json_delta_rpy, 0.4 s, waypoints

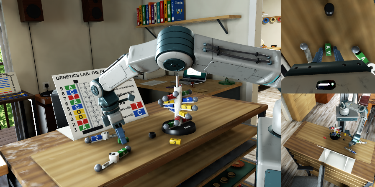R 646 43 24, -18 -18 -97, -71 71 0, 36. Camera 182 803 401, 43 -88 -22, -90 -43 -6

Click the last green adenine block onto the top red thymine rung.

{"arm": {"position": {"x": 0.0, "y": 0.1, "z": 0.5}, "grip": 0.00}}
